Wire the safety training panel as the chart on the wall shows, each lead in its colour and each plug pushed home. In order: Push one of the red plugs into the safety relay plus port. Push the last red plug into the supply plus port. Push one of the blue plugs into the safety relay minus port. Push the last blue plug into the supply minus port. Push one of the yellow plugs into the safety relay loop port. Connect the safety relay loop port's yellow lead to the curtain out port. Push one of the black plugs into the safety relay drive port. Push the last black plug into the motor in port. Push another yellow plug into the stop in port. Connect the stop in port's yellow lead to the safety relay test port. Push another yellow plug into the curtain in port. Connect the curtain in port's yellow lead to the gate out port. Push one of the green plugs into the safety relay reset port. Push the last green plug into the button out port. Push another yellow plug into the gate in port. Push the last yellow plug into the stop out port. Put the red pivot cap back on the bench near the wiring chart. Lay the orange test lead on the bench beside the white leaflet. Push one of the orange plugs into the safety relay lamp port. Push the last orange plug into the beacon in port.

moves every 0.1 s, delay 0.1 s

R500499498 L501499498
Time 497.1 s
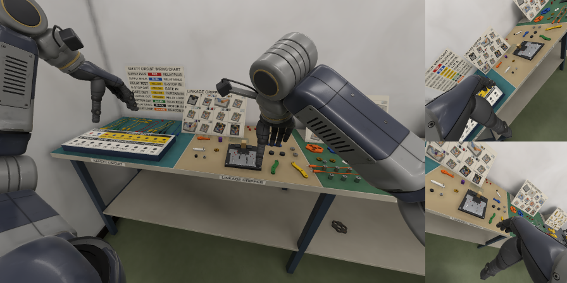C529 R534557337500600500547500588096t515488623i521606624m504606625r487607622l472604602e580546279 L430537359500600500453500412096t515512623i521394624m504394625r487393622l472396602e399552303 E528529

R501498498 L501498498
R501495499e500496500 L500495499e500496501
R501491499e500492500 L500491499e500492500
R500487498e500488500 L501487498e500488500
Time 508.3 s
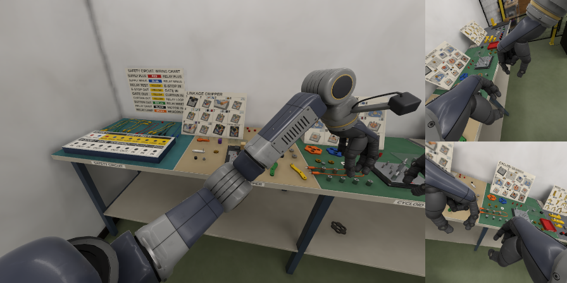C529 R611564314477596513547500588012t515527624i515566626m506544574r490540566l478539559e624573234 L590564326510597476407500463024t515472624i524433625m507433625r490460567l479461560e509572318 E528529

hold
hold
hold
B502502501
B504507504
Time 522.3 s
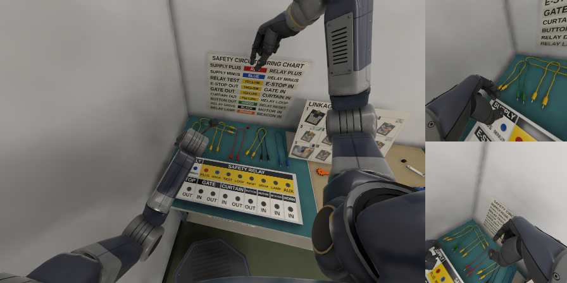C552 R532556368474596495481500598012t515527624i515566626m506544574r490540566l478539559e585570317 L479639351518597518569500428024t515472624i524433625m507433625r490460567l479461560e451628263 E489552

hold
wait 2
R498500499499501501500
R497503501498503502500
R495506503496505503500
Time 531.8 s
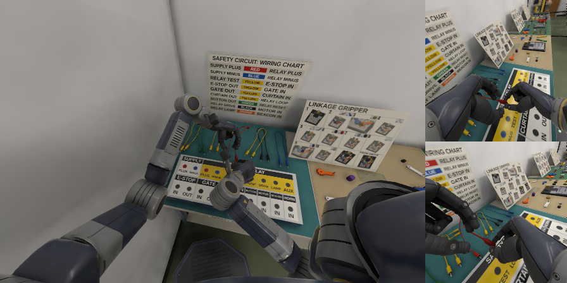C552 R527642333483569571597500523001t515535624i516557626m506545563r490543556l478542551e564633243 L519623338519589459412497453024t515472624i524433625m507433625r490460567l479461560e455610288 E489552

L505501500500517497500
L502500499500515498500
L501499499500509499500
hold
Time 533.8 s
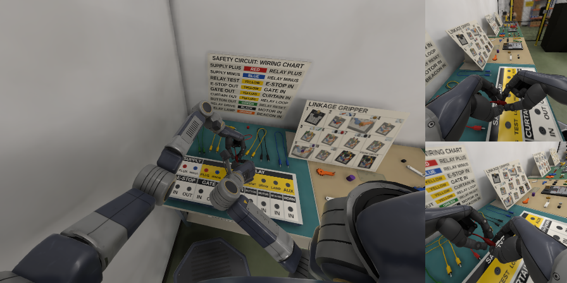C552 R527642333483569571597500523001t515535624i516557626m506545563r490543556l478542551e564633242 L525638339513585449403500475009t515466625i524442626m507442626r490460567l479461560e461603292 E489552

Li500501500m499506500
Lt500491498i499505498m499503498r500500499l500500499
Lt501483495i498507497m499505496r500500497l500500497
Lm500505496
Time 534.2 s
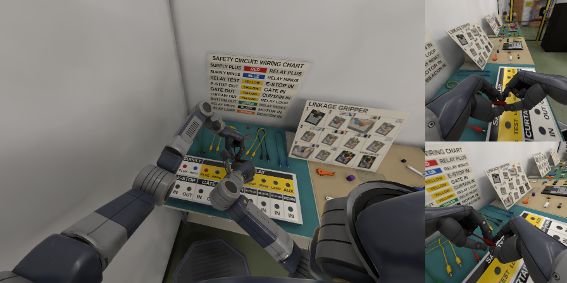C552 R527642333483569571597500523001t515535624i516557626m506545563r490543556l478542551e564633242 L525638339513585449403500475005t515466625i524446626m506447626r490460566l479461559e461603292 E489552

Lr500500497l501500497
Lr500500497l501500498
Rt502507498i501493498 Lr500500497l501500498
Rt501503499i501497499 Lt502485495i498508497r500500497l500500498
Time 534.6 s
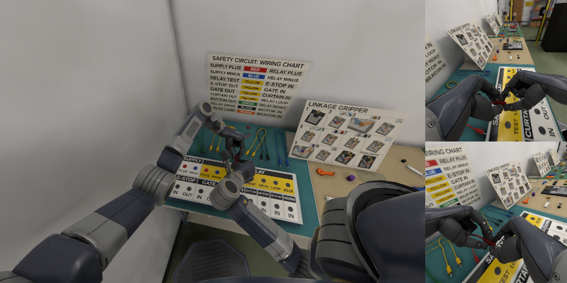C552 R527642333483569571597500523001t515535624i516557626m506545563r490543556l478542551e564633242 L525638339513585449403500475004t515465624i524445626m507447625r490460563l479461556e460603292 E489552

Rt500499500i500501500 Lm499506497r500500497l500500498
Rt500498500i500502500 Ll500500498
Rt500497500i500503500 Lt502484495r500499497l500499498
Rt500496500i499504500 Ll500499498
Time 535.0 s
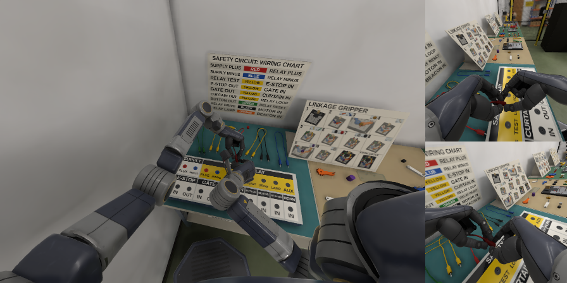C552 R527642333483569571597500523004t515533624i516559626m506545563r490543556l478542551e564633243 L525638339513585449403500475004t515465624i524446626m506447625r490460559l479460553e460603292 E489552

Rt500495500i499507499m500501503r500499502l500499501 Lm500507497
Rt500497500i499505499m500500505r500498506l501498505 Lt502484495i498509497r500499499l500499499
Rt500498500m500499505r500499505l501499504
Ri500501500m500498507r500499503l501499503 Lt502483494m499508496r499499499l500499499
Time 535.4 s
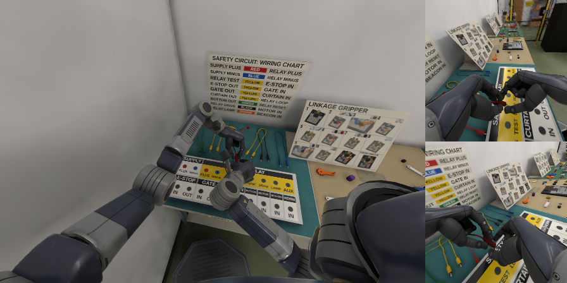C552 R527642333483569571597500523012t515529624i515565625m506545566r490542558l478540552e564633243 L525638339513585449403500475004t515464624i525445626m507446625r490459557l478459552e461603292 E489552

R500499498m500498505r500498504l501498503 Lt502482494i497510496r499499499
R500497496m500499504l501498503 Lm499509496r499498499
R501494493m500500502 L499499499501500501500
R502490489r500500502l500500501 L495495500505498502500t502481493
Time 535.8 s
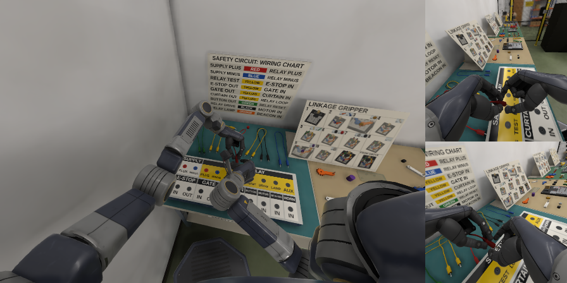C552 R527641333483569571597500523011t515528624i515566625m507543572r490539564l479538557e564633242 L525638339513585449403500475003t515464625i525446626m506446625r490458556l478458551e461603292 E489552

R503487486m500501501l500501501 L489491501509496504500
R503490492494502499500r500501501 L481491499512494506500
R504495501487504499500r500501501l500501501 L474494496514493506500
R508498509484505498500 L468497494515493506500
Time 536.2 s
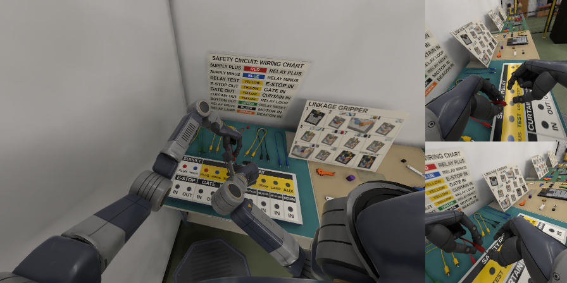C552 R528637329484571568598501522012t515528624i515566625m507543574r490540565l479539559e564633243 L520636340510592461405498470003t515464625i525446626m507447626r490457556l478458551e456609288 E489552

R514499514483505498500 L466498493515494507500
R521499518484505498500 L467499493515494507500
R526500521484505498500 L469502493515493507500
R530502523484505499500 L473505493515493507500
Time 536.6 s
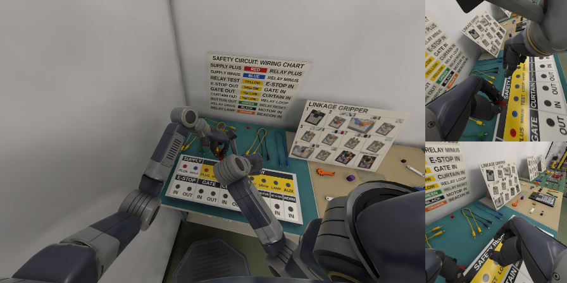C552 R537637335491588547599503513012t515528624i515566625m507544574r490540566l478539559e546635254 L504636338503599488410497457003t515464625i525446626m507446626r490457556l478458551e446622275 E489552

R531503525484504499500 L477507494515493507500
R530505525484504498500 L483513494515493508500
R528507523484505497500 L488519495515494507500
R523511519484505497500e481488534 L493525497510496505500
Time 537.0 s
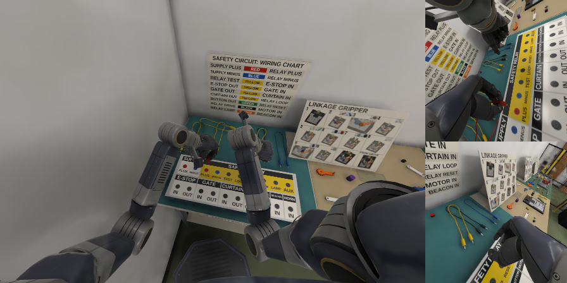C552 R549639345495596526600504506012t515528624i515566625m507544574r490540566l478539559e537633265 L495639337493599508415499448003t515464625i525446626m507446626r490457556l478458551e443628264 E489552

R518516516485505498500 L497529498504498502500
R511522511486504498500 L499527499
R506525506487504498500 L499520499
R503517502492503498500 L499510499
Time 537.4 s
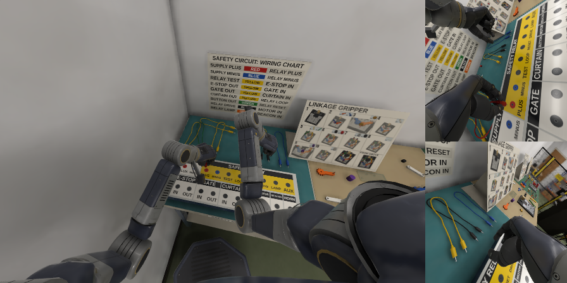C552 R557647351498600502600502498012t515528624i515566625m507544574r490540566l478539559e530628279 L493651337489598517417500445003t515464625i525446626m507446626r490457556l478458551e443632254 E489552

L500503498
hold
hold
hold
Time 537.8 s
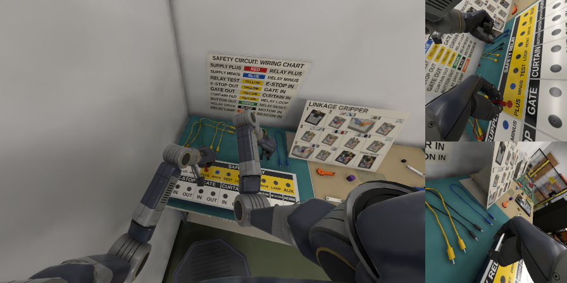C552 R558651352500600494600500496012t515528624i515566625m507544574r490540566l478539559e530626281 L492654337489598517417500445003t515464625i525446626m507446626r490457556l478458551e443632252 E489552

hold
L500499500
L500499500
hold
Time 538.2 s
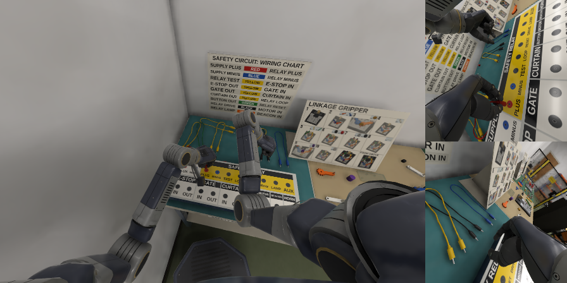C552 R558651352500600495600500496012t515528624i515566625m507544574r490540566l478539559e530626281 L493654337489598517417500445003t515464625i525446626m507446626r490457556l478458551e443632253 E489552

hold
L500502498499500498500
L499505498498500496500
L498505499498500497500
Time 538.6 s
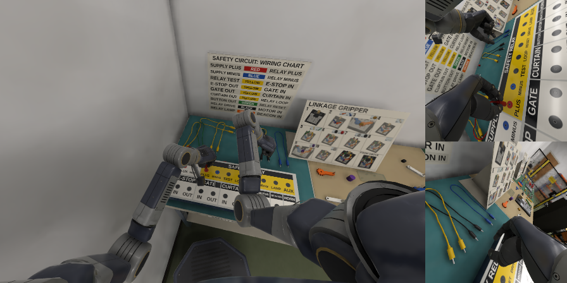C552 R558651352500600495600500496012t515528624i515566625m507544574r490540566l478539559e530626281 L493655337491598516417501445003t515464625i525446626m507446626r490457556l478458551e443632252 E489552

L499504501
L500503503
L501502502
L500502500
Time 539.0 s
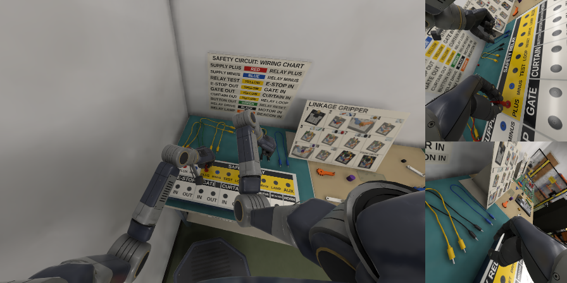C552 R558651352500600495600500496012t515528624i515566625m507544574r490540566l478539559e530626281 L492657338493599514417502445003t515464625i525446626m507446626r490457556l478458551e443632253 E489552

L500502499
L500503498
L500502498
L499502498
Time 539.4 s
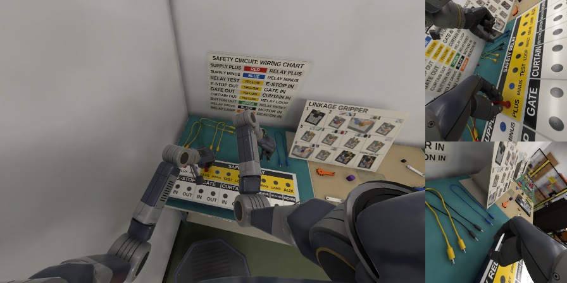C552 R558651352500600495600500496012t515528624i515566625m507544574r490540566l478539559e530626281 L493657338493599514417502445003t515464624i525446626m507446626r490457556l478458551e443632253 E489552

hold
hold
L500503498
L500504498t502483494
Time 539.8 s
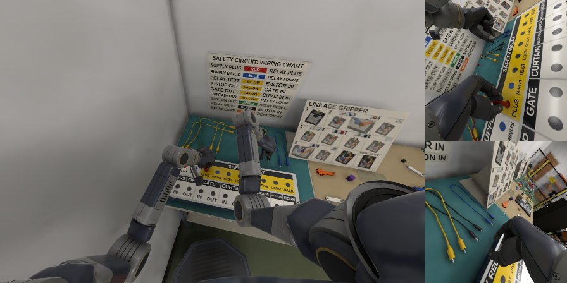C552 R558651352500600495600500496012t515528624i515566625m507544574r490540566l478539559e530626281 L492658338493599514417502445003t515464624i525446626m507446626r490457556l478458551e443632252 E489552

L500506498
L499508498t502484495i497509497m499508496
L499507498i497508497
Lt502488496i498506498m499506497
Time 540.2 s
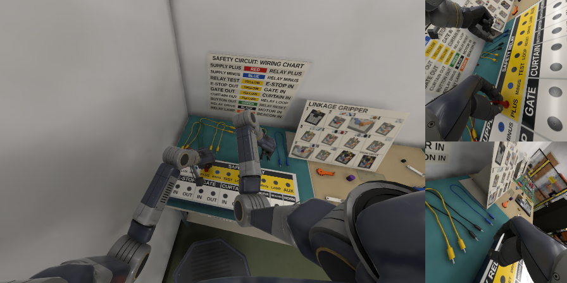C552 R558651352500600495600500496012t515528624i515566625m507544574r490540566l478539559e530626281 L493659338493599515417502445003t514464624i525446626m507446626r490457556l478458551e443632252 E489552

L500502499t501496499i500502499m500502499
L500498499499500500500t500501500i501499500m500499500
L500494499t500502500i500498500m501498500
L500491498t500503500i500497500m500497500
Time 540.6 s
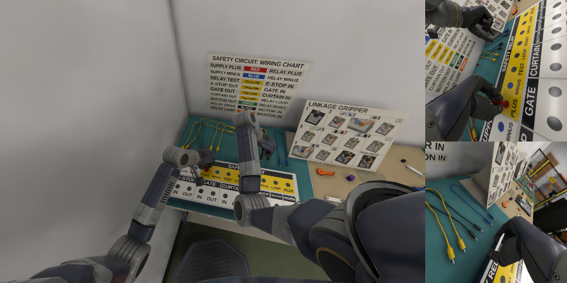C552 R558651352500600495600500496012t515528624i515566625m507544574r490540566l478539559e530626281 L493658337493599514417502445006t514466625i525444626m506445626r490457556l478458551e443632252 E489552

L500492498t500503500i500496500m500496500
Li500494500m500494500r500502504l500502504
Lt501500500i499496500r500501504l500501503
Lt501493500i499507500m500506500r500502509l501502508
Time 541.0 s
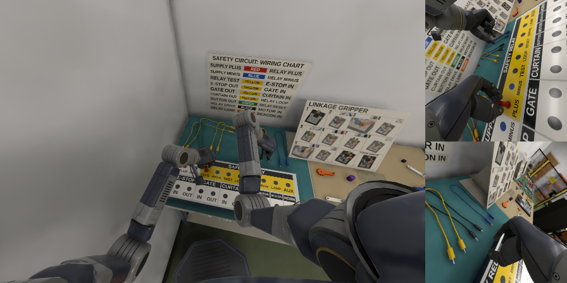C552 R558651352500600495600500496012t515528624i515566625m507544574r490540566l478539559e530626281 L493656337493599514417502445013t514469625i525440626m506441626r490458557l478459551e443632252 E489552

Li499507500m500506500
Lt500493499i499508499m500506499
Lt500494499i500506499m500505499
Lt500494500
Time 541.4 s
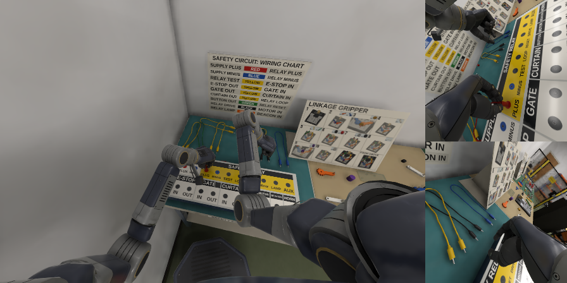C552 R558651352500600495600500496012t515528624i515566625m507544574r490540566l478539559e530626281 L493656337493599514417502445001t515462625i524446626m507446625r490460565l479461559e443632252 E489552

L500501498t500497499i499502499m499501499
L500503498t501490497i498506498m499505498r500500499l500500499
L500507498t501485494i498508497m499507497r500500497l501500497
L499510497
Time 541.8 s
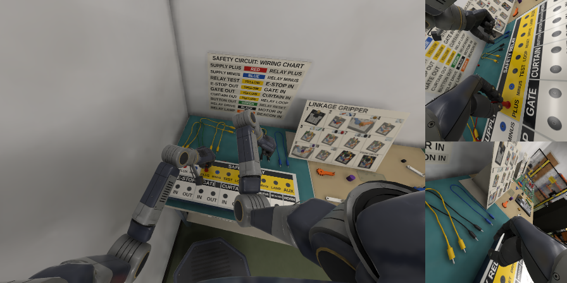C552 R558651352500600495600500496012t515528624i515566625m507544574r490540566l478539559e530626281 L493657337493599514417502445000t515460624i524449626m506449624r490460565l479461559e443632252 E489552

L499512497r500500497l501499497
L499515497r500500497l501500498
L499518497l500500498
L499520497r500499497l500500498
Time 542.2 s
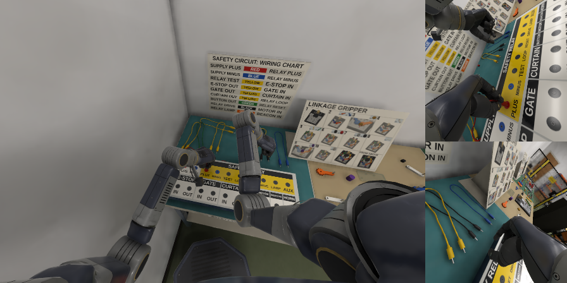C552 R558651352500600495600500496012t515528624i515566625m507544574r490540566l478539559e530626282 L493658338494599516417504445000t514457623i524451625m505452623r490460561l479460555e443633252 E489552

hold
L499517498r500499497l500499498
L500513499t501495498i498503499m501499501r500499498
hold
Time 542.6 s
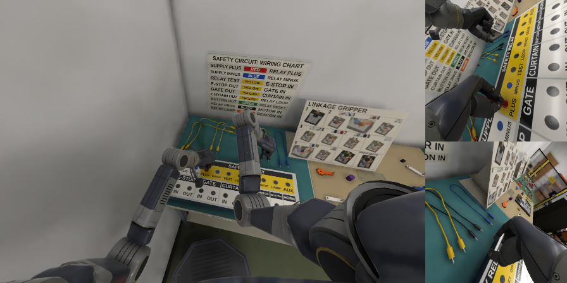C552 R558651353500600495600500496012t515528624i515566625m507544574r490540566l478539559e530626283 L493659338494599516417504445000t514457623i524451625m505453623r490459559l479460553e443633251 E489552

Lt501494499r500500501l500500501
hold
hold
L501505500t502494498r500500501l501500501
L501498502t501499499i500498500m500495502r500500502l501500502
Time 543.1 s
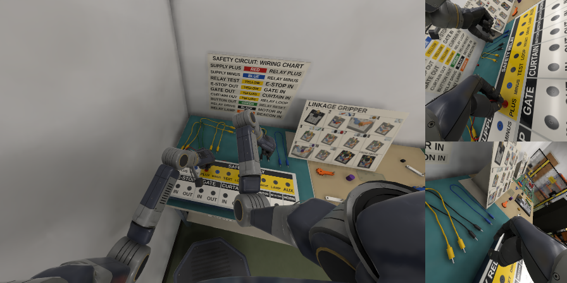C552 R558651353500600495600500496012t515528624i515566625m507544574r490540566l478539559e530626283 L492659338494599515417503445000t514457624i524451625m506453622r490459559l478460553e443633252 E489552

L501497502t501509500i500491500m500487502l501501504
R499498499 L501496502t501515501i500484501m500485502r500503504l500500503
R496488499 L501492501t501515501i500485500m501483502r500502504l500500503
R490479501 L501488499i499489500m500489501l500500502
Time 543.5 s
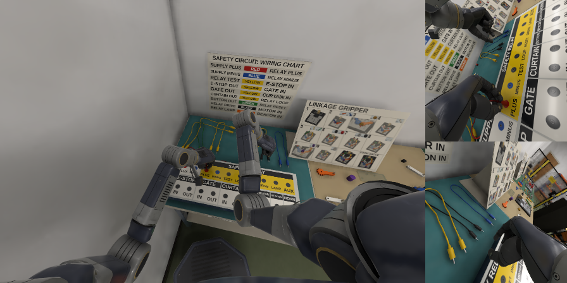C552 R558651352500600495600500496012t515528624i515566625m507544574r490540566l478539559e530626281 L492657337493599514417502445007t515464624i524443625m506443624r490459561l479460557e443632252 E489552

R478477503e480488511 L500479498t500503500i499496500m500496501
R466480505e467482509 L499470496i499499500m500499500r500499501
R458485507e462478507 L496469486i500501500m500501500r500499501l500501501
R455491508e462476504 L494474473r500499501
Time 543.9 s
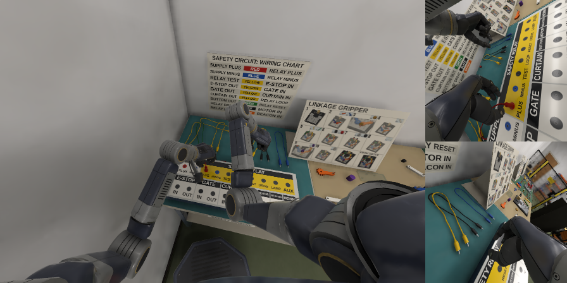C552 R548642354500600495600500496012t515528624i515566625m507544574r490540566l478539559e521621285 L492649337493599514417502445025t515473624i523433626m506433626r490461565l479460559e442631255 E489552

R455500507e463475501 L492483460r500500501
R458509506e468477499 L491489452
R467523505e482486499 L490493449
R476535504 L490496451
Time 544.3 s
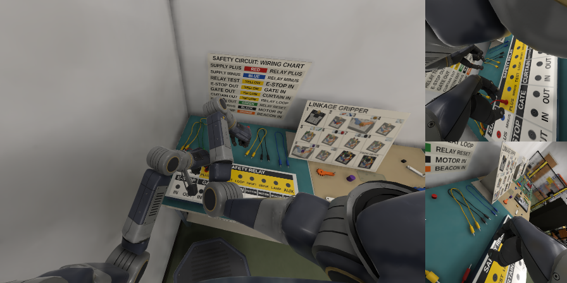C552 R527643358500600494600500496012t515528624i515566625m507544574r490540566l478539559e505610285 L489640318493599515417503445024t515473624i524434625m506434625r490460566l478461559e444634240 E489552

R487540502 L493499457
R494539501 L495501465
R498534500500500501500 L497502480
R500528500 L499501493
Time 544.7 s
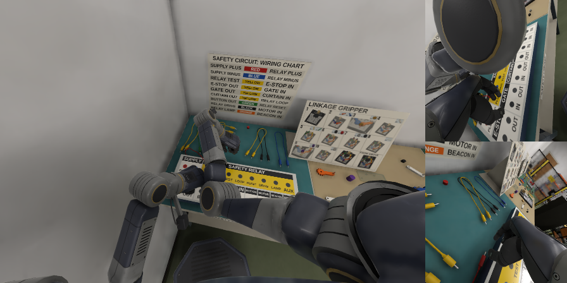C552 R521659359501600494600499496012t515528624i515566625m507544574r490540566l478539559e506611285 L486639302493599515417503445024t515473624i524434625m506434625r490460566l478461559e445635226 E489552

R500521500
R500514499
R501506499
R501501499
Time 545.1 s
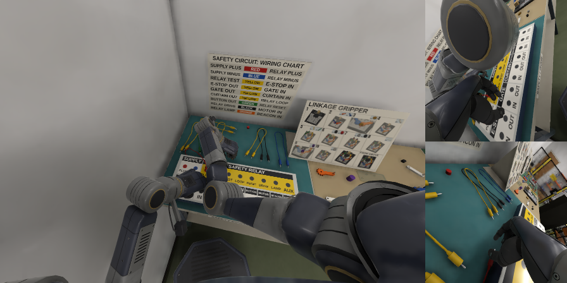C552 R521669359500600494600500496012t515528624i515566625m507544574r490540566l478539559e508613286 L485639301493599514417502445024t515473624i524434625m506434625r490460566l478461559e445635224 E489552

hold
hold
hold
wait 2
R501499499 L501501498
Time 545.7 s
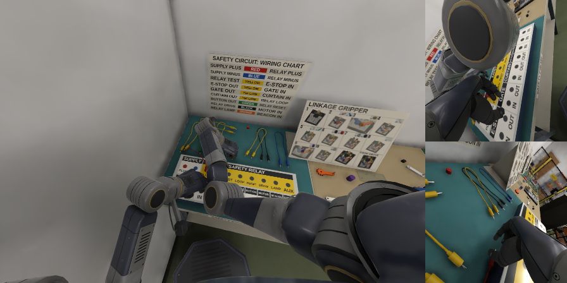C552 R521669359500600494600500496012t515528624i515566625m507544574r490540566l478539559e508613286 L485639301493599514417502445024t515473624i524434625m506434625r490460566l478461559e445635224 E489552

hold
hold
hold
R501496499500492501500t500504500i500496500
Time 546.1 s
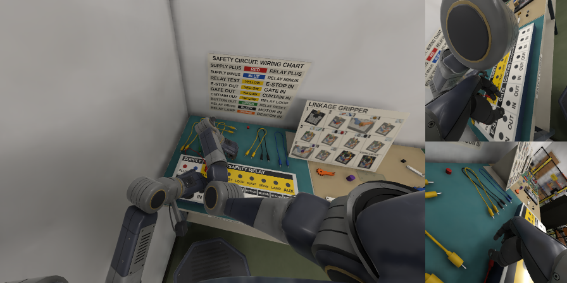C552 R521669359500600494600500496012t515528624i515566625m507544574r490540566l478539559e508613286 L485640301493599514417502445024t515473624i524434625m506434625r490460566l478461559e445634223 E489552

R501492499500484503500
R501491499501482503500t500504500i500496500 L500499499
R500492499501482503500t500504500i500496500
R500493499500482503500i500496500e503510484
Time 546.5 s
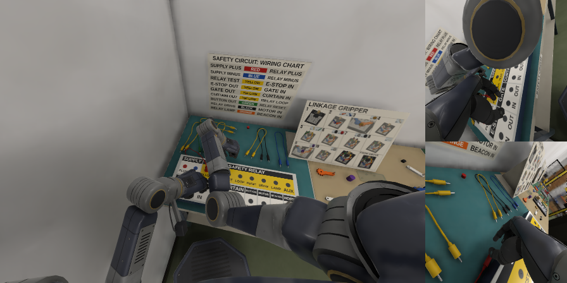C552 R521666359497600494598504518006t515532624i515562625m507544574r490540566l478539559e509617280 L485640301493599514417502445024t515473624i524434625m506434625r490460566l478461559e445635223 E489552

R500493499500482503500t500503500i501496500e504509485
R500494499501482503500t500504500i501496500e507509486
R501494499501482503500i501496500
R501494498501482503500t500504500i500496500
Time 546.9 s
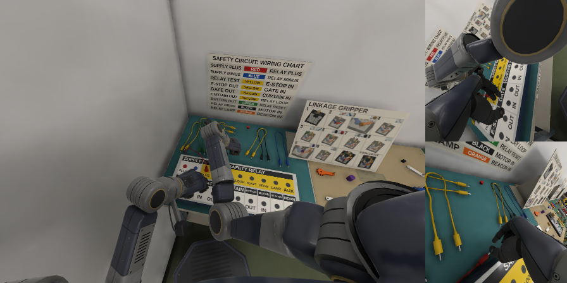C552 R521664359494600494589508545000t515536624i516557625m507544574r490540566l478539559e512621273 L485640301493599514417502445024t515473624i524434625m506434625r490460566l478461559e445635224 E489552

R500494498500482503500t500504500i500496500
R500495499500482503500t500504500i500496500
R500496499501482503500t500504500i501496500
R500496498501482503500t500503499i501496499
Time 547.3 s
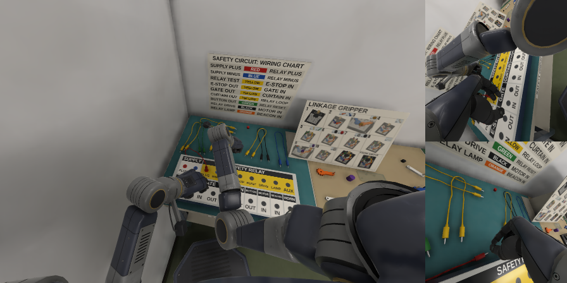C552 R521661359492599492570511571000t515540625i516553626m507544574r490540566l478539559e517626268 L485640301493599514417502445024t515473624i524434625m506434625r490460566l478461559e445635224 E489552

R500495498500482503500t500508497i501491497m500500498r500500498l500500498
R500495498500483504500t500506498i500493498m500500497r500500497l501500497
R500496498501483504500t500505499i500495499m500500497r500500497
R499497498501482503500i501495498m500500497r500500497l501501498
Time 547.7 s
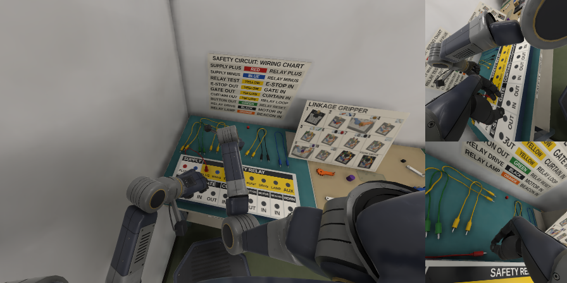C552 R520659359489599490550514585000t515541624i516552626m507544572r490540564l479539557e521628266 L485640301493599514417502445024t515473624i524434625m506434625r490460566l478461559e445635224 E489552

R499497498500482503500m500500497l500501498
R499496498500482503500t500504499i500499500m500500499r500501499l500501499
R499496498500482503500t500503499i500502500m500500502r500500501l500500502
R499497498501482503500m500500503r500500503l500499503
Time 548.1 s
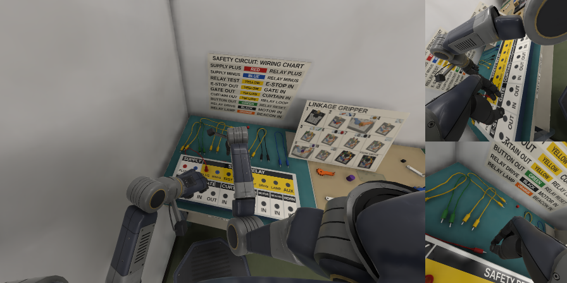C552 R520658358488599487524515596000t514539625i517550625m507544569r490541562l479540555e524629265 L485640301493599514417502445024t515473624i524434625m506434625r490460566l478461559e445635224 E489552

R499497498501482504500t501506498i501498499
R500497498500482504500t500504499i501500500m500500502
R499497497500482503500t500503499i500501500r500500501l500500501e498499506
R498497498501482503500m500500502
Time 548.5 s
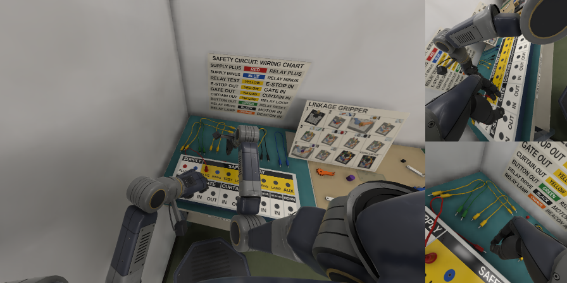C552 R519657357487598484495515599000t515539625i518550625m507544572r490540565l478539558e526630267 L485640301493599514417502445024t515473624i524434625m506434625r490460566l478461559e445635224 E489552

R499497498501482503500r500500501
R499498498500482503500l501500501
R499498497500482503500
R499498497500482503500
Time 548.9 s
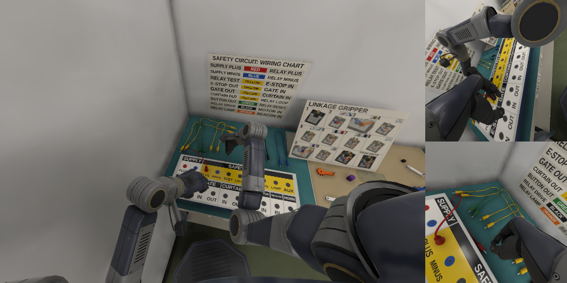C552 R519656356488597481464513592000t514539625i517550625m507544574r490540566l479539559e526629272 L485639301493599514417502445024t515473624i524434625m506434625r490460566l478461559e445635224 E489552

R499498498500482503500
R498498498501482503500
R498499498501483504500
R499499498500483504500
